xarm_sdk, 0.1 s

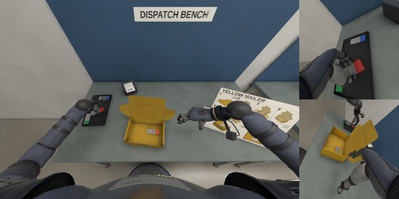R 353 -216 201, 2 7 -100, 35 94 7, 96, tips 16 -12 123, 24 104 125, 6 106 125, -10 40 66, -21 39 60. L 526 390 75, 0 0 -100, -86 -51 0, 30, tips 15 -23 124, 24 -68 125, 6 -68 125, -10 -42 56, -22 -41 51. Base. Head 0 52. Camera 126 0 706, 62 0 -78, 0 -100 0
right.set_servo_cartesian([353.1, -216.1, 201.4, 176.0, 0.0, 159.7])
right.set_gripper_position(850)
right.move_thumb(15.5, -12.0, 122.8)
right.move_index(23.8, 104.2, 124.8)
right.move_middle(6.1, 106.5, 125.1)
right.move_ring(-10.1, 40.3, 66.4)
right.move_little(-21.4, 39.2, 59.9)
left.set_servo_cartesian([525.6, 389.7, 74.9, 179.7, 0.0, -59.2])
left.set_gripper_position(267)
left.move_thumb(14.9, -23.1, 124.2)
left.move_index(24.0, -68.1, 125.3)
left.move_middle(6.4, -68.3, 124.9)
left.move_ring(-9.8, -42.0, 56.5)
left.move_little(-21.8, -41.1, 51.2)
base.move(0.0, 0.0, 0.0)
head.move(-0.1, 51.5)

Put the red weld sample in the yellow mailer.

right.set_servo_cartesian([353.1, -216.1, 201.9, 175.9, 0.0, 159.7])
right.move_thumb(15.6, -11.4, 123.1)
right.move_index(23.4, 105.3, 124.5)
right.move_middle(6.8, 106.0, 125.5)
right.move_ring(-10.2, 40.5, 66.3)
right.move_little(-20.6, 38.6, 60.5)
left.set_servo_cartesian([510.7, 372.8, 79.8, 179.7, 0.0, -61.7])
left.set_gripper_position(134)
left.move_thumb(17.9, -53.5, 114.3)
left.move_index(22.1, -53.4, 121.4)
left.move_middle(6.1, -54.6, 119.9)
left.move_ring(-10.0, -41.5, 56.8)
left.move_little(-21.4, -41.2, 51.0)
base.move(0.1, 0.0, 0.0)
